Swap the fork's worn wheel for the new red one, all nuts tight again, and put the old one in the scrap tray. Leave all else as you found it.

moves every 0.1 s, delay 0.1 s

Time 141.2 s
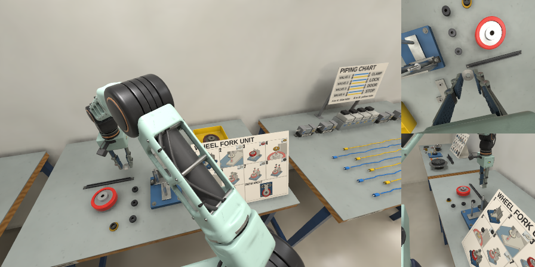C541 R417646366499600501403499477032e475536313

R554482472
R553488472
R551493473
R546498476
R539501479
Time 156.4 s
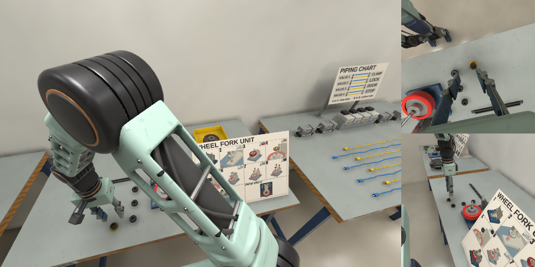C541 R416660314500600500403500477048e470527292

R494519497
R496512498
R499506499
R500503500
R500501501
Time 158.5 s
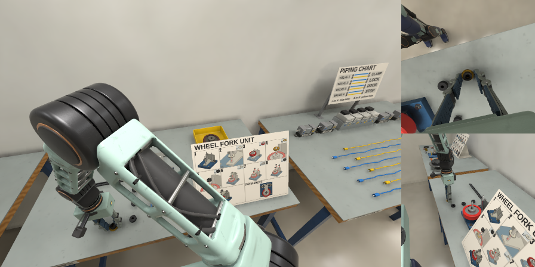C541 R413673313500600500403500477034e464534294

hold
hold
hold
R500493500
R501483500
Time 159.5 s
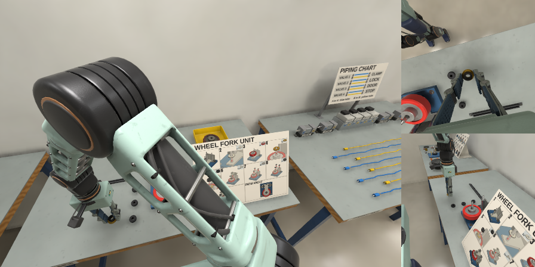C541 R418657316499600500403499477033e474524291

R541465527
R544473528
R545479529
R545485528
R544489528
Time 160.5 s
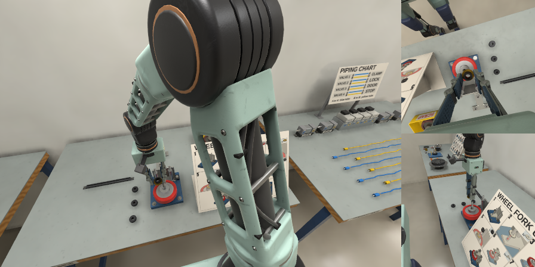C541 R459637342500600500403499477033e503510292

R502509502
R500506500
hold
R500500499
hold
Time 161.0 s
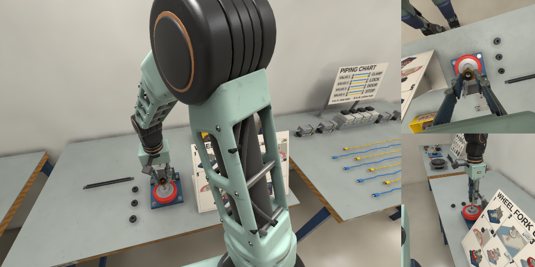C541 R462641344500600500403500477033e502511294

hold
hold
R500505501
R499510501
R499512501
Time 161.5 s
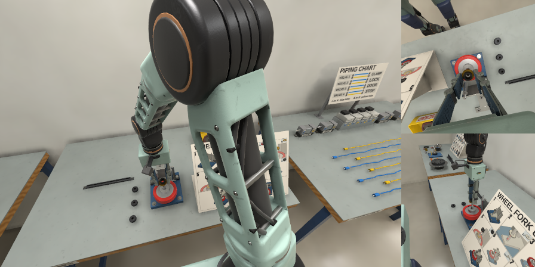C541 R461642344500600500403500477033e502511295

R500512500
R500512500
R500512500
R500513500
R500512500
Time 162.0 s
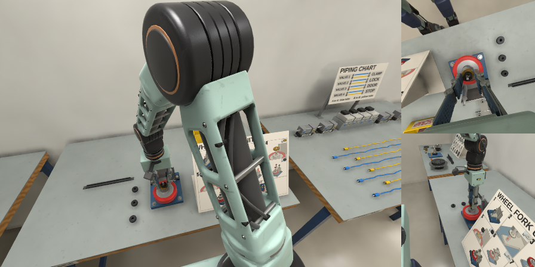C541 R461649344500600500403500477033e499513298

R500511500
R500508500500500500515
R500504500
hold
hold
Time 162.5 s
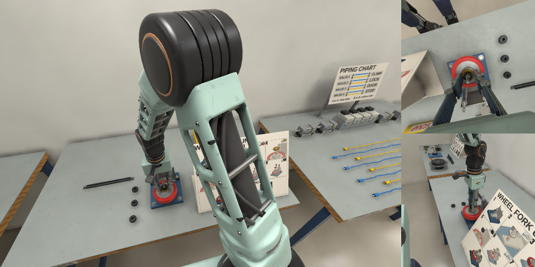C541 R461653344500600500403500477033e497515301

hold
hold
hold
hold
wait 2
R500490500
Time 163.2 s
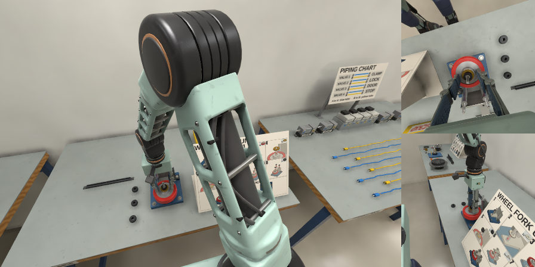C541 R461653344500600500403500477048e497515301

R500480500
R500473499
R500470500500500500507
R498471505
R496478512
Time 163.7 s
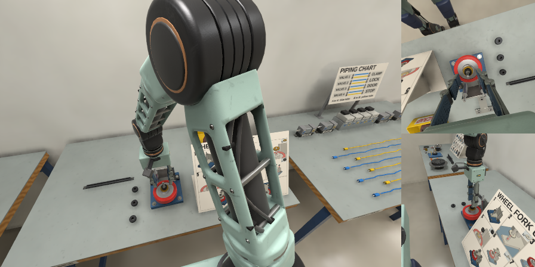C541 R461642344500600500403500477048e501511295

R491487526
R487493540
R483501551
R480508558e477528537
R480517558e476534539
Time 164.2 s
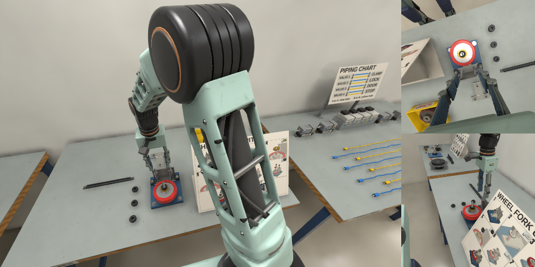C541 R456635360500600500403500477055e498515302

R481525555
R484532550
R486537545
R488540535
R491538524
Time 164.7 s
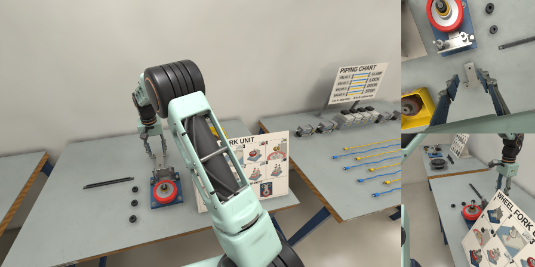C541 R446649389501600499403501477055e487538324

R494532516
R496526511
R498519506
R499513503501499501500
R499506501
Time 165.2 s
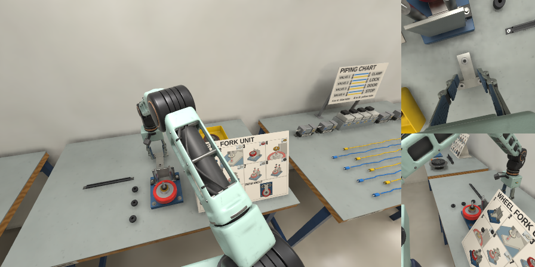C541 R443666397500600499403500477055e483552332

R499503500
hold
R500501500
hold
hold
R500502501500501500500
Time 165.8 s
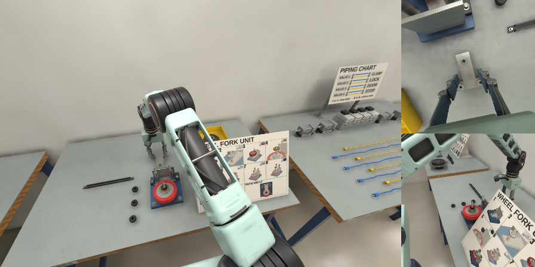C541 R443668398500600500403500476055e483553333

R501504502
R501508502
R500510501
R500510500
R500507500
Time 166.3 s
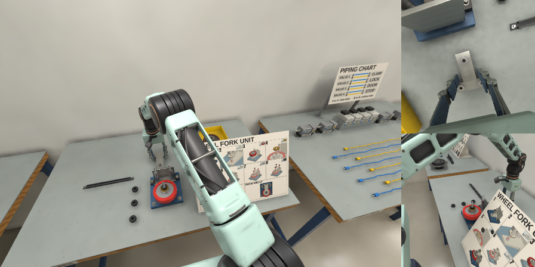C541 R443671398500600500403500477055e482556334

R500503500
R500501500
R500500500500500500473
hold
hold
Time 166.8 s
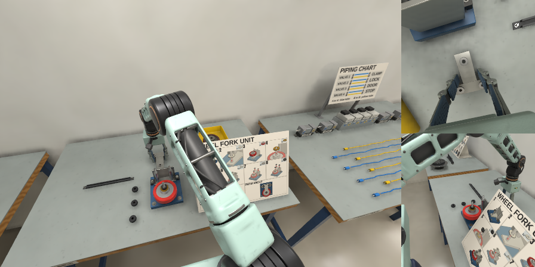C541 R443673398500600500403500477054e482557334

hold
hold
hold
hold
hold
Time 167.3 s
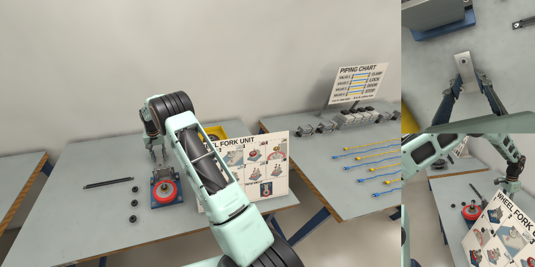C541 R443673398500600500403500477039e482557334

R500492500
R500482500
R501470498
R502461495
R503451490
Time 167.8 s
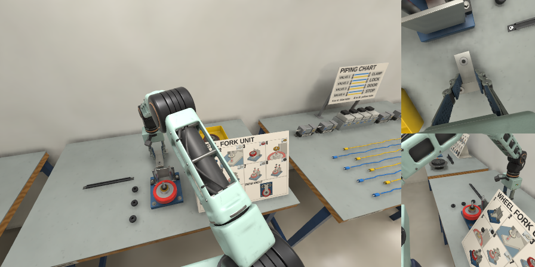C541 R444666398500600500403500477039e483552332

R506447483
R509449475
R512454466
R515464457
R517474452
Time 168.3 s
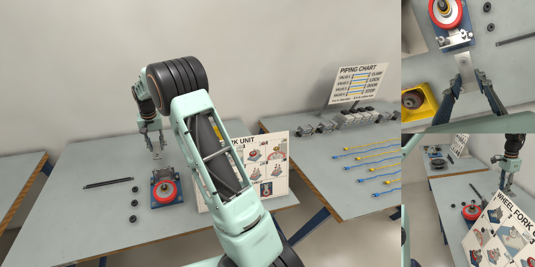C541 R448637385499600501403499477039e492526315

R518485450
R517495451
R515504458
R513510465
R509514475
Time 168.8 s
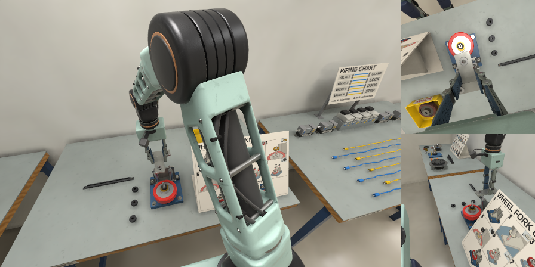C541 R456633362499600501403500477039e499514301

R506515483
R502512492
R500509497
R500505500
R500502500
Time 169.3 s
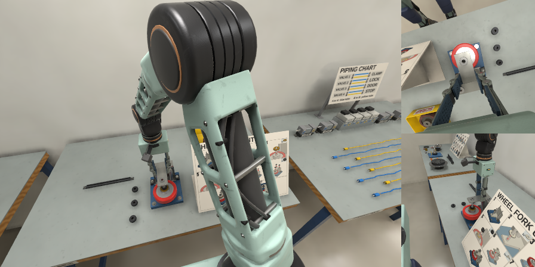C541 R459639353500600500403500477039e500513299

hold
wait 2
R500500500
R500501500
R500502499
R500504499
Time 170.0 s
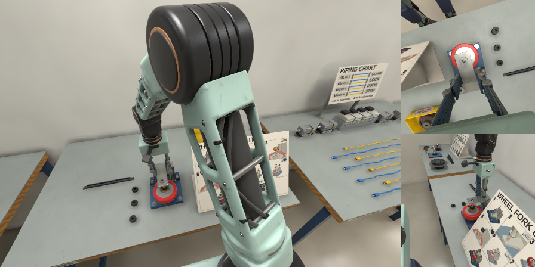C541 R459640353500600500403500477039e499514300

R500505500
R500505501
R500505500
R500504500
R500505499
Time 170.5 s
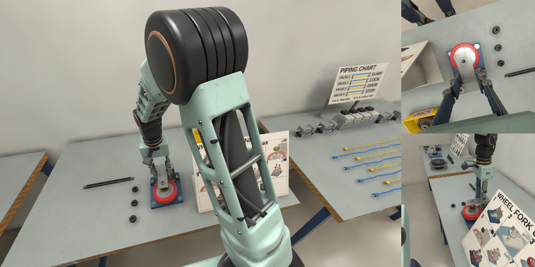C541 R459643353500600500403500477039e498515301

R500505499
R500505500
R500505500
R500505500
R500504500
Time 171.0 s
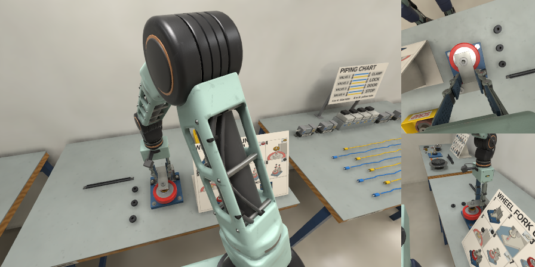C541 R459647353500600500403500477039e497516302

R500504500
R500505500
R500505500500500500516
hold
hold
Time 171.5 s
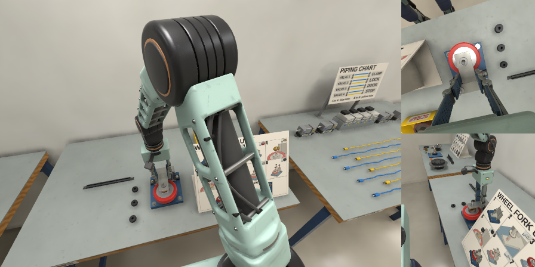C541 R459649353500600500403500477042e496517304

hold
hold
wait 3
R500490500
R500480500500500500487
R499474499501499500500
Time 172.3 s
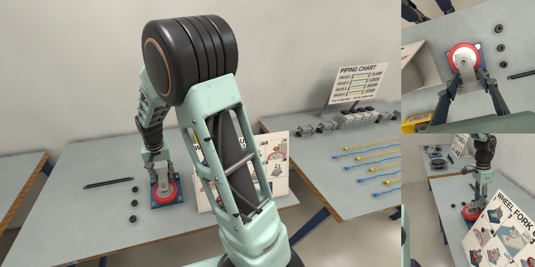C541 R459647353500600500403500477055e497516303

R497473496500497500500
R489475486500492500500
R480481475500486500500
R470490464500480499500
R464498457500476499500
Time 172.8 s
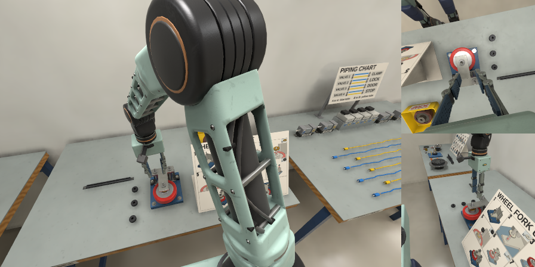C541 R454634348499600501406500466042e501511294

R462512455499475500500
R464524458499475500500
R470537464499475500500
R477545472500474501500
R485547482500474501500
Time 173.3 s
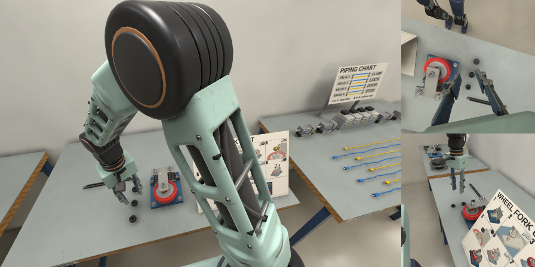C541 R436643325501600500431501427042e492514293

R491542490500475501500
R495535495500476501500
R498528497500477500500
R500519499500483500500
R500512499500489501500
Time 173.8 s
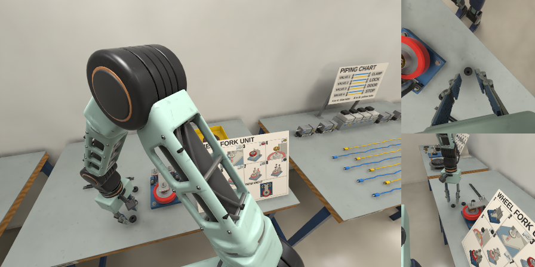C541 R431664319501600500472501404042e480524301

R500506500500495501500
R500503500500498500500
hold
hold
hold
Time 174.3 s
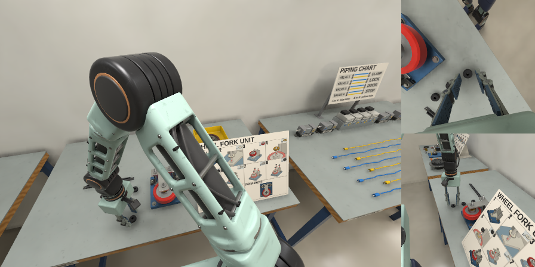C541 R430668319500600500483500401042e479526303

R500506501
R501512501
R500512500
R500508500
R500504500
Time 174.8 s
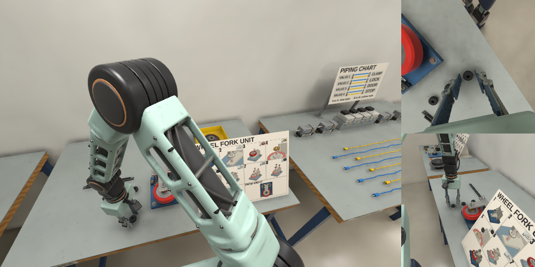C541 R431672319500600500483500401042e477528304

hold
hold
R500500500500500500473
hold
hold
hold
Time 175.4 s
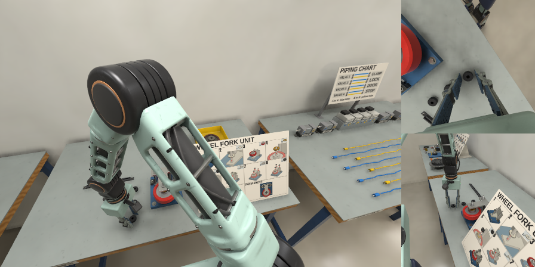C541 R431673319500600500483500401030e476529305

hold
hold
hold
hold
R500490500
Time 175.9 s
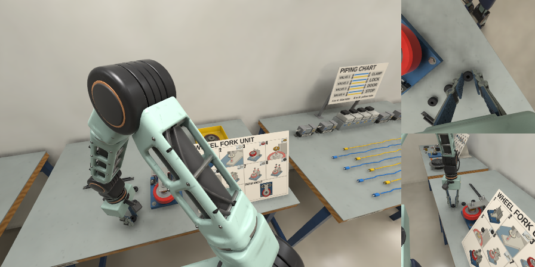C541 R431673319500600500483500401026e476529305

R501480500500497500500
R502469501500487500500
R503463502500474500500
R506460505499461500500
R510461507499452499500
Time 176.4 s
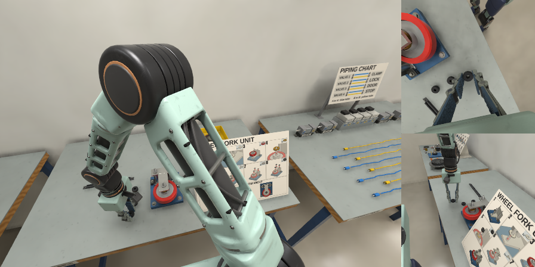C541 R431660320499600501503501400026e485522303

R513463511500449499500
R517465514500448500500
R522470517500447500500
R526475520500447499500
R528482523500448499500
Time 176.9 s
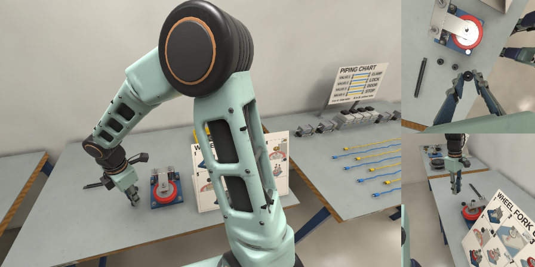C541 R439641326499600501584501445026e504514304

R530488525500447499500
R532495525500446500500
R531501524500448500500
R526506520500458499500
R519510514500469499500e513506511
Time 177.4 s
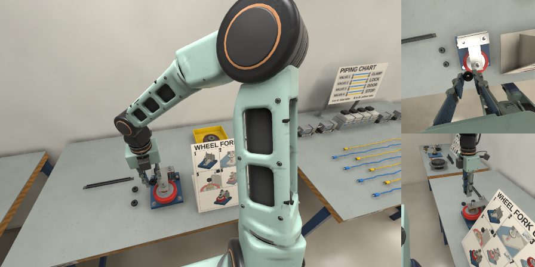C541 R456635339499600500592501540026e521514308

R511511508500481500500e505505508
R504510503e500503506
R501506501e498502504
R500503500e499501502
hold
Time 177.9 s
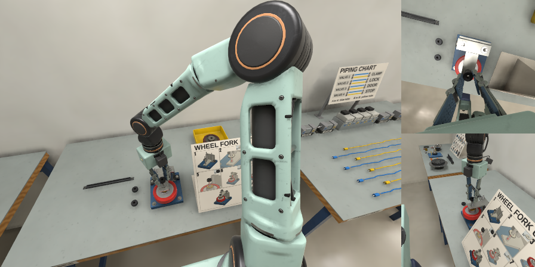C541 R462640343500600500575500566026e524516313

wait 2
R500500500
R500501500
R500503500
R500504500
R500504500
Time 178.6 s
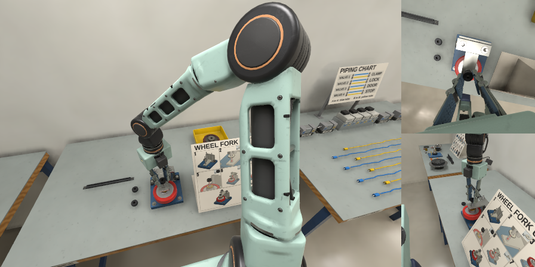C541 R462641343500600500576500566026e524517313

R500505500
R500505500
R500505500
R500504500
R500504500
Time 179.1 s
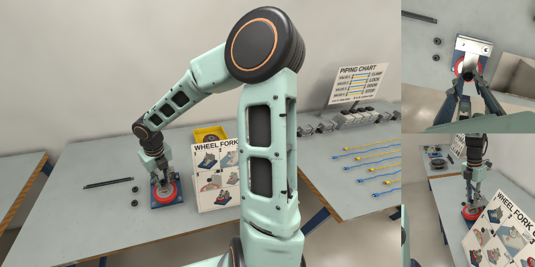C541 R462644343500600500575500566026e523518315

R500505500
R499505500
R500500500
hold
hold
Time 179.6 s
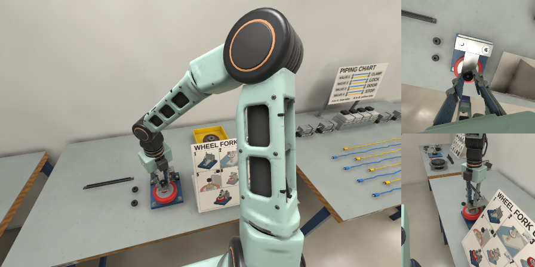C541 R462645343500600500575500566026e523518315

hold
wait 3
R499501500500502500500
R499502500500509500500
R499502500500528500500
R499502500500547500500
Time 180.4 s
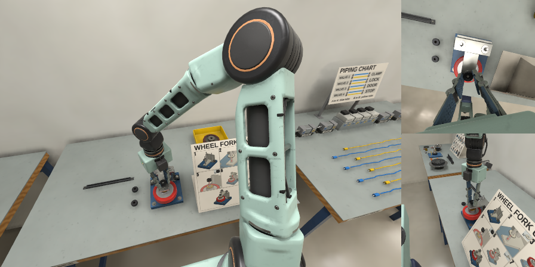C541 R461645343500600500582500557026e521517314

R499502500500556500500
R500502500500558500500
R500502500500559500500
R500502500500558500500
R500502500500557500500
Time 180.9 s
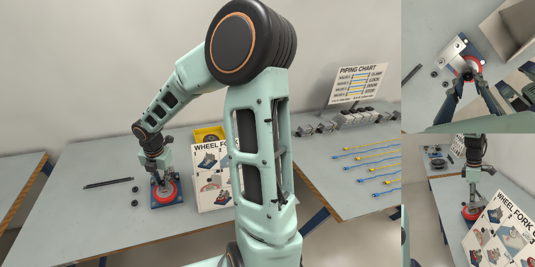C541 R461645343500600500594500467026e515514309

R500502500500558500500
R500502500500559500500
R500502500500559500500
R501502500500558500500
R501502500500557500500
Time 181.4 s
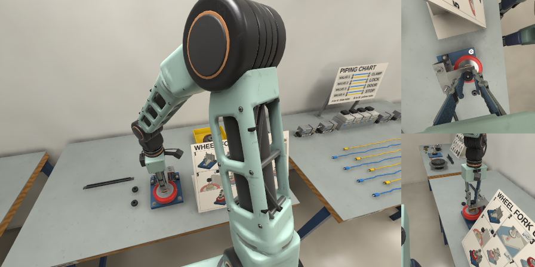C541 R461645343500600500514500401026e508513303

R501502499500559500500
R500502499500560500500
R500502499500559500500
R500502499500558500500
R500502499500557500500
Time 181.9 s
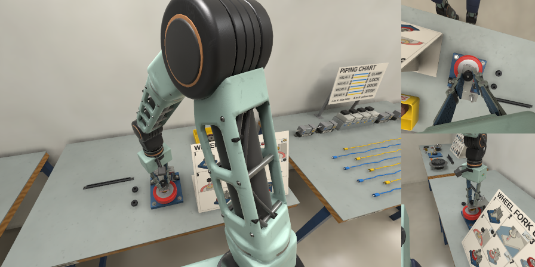C541 R461645343500600500419500441026e503512299

R500502499500558500500
R500502499500558500500
R500502499500559500500
R500502499500558500500
R499502499500558500500
